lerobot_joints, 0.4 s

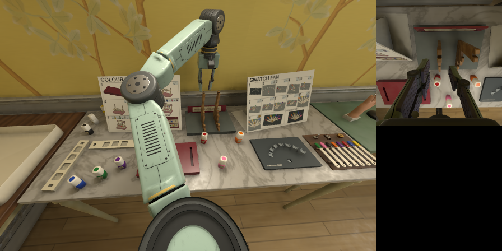R joints -33 109 76 66 77 110 134, 812 -26 243, -2 0 -100, 14 -99 0, 34. Torso joints 619. Base. Camera 237 7 550, 70 6 -72, 9 -100 0
{"j1.pos": -32.7, "j2.pos": 108.7, "j3.pos": 76.1, "j4.pos": 66.2, "j5.pos": 76.9, "j6.pos": 110.3, "j7.pos": 134.0, "grip.pos": 29, "t1.pos": 618.7, "forward.pos": 0.0, "left.pos": 0.0, "turn_left.pos": 0.0}

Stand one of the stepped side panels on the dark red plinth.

{"j1.pos": -30.4, "j2.pos": 108.5, "j3.pos": 77.5, "j4.pos": 61.7, "j5.pos": 78.8, "j6.pos": 109.3, "j7.pos": 136.6, "grip.pos": 29, "t1.pos": 618.7, "forward.pos": -0.1, "left.pos": 0.2, "turn_left.pos": 0.0}
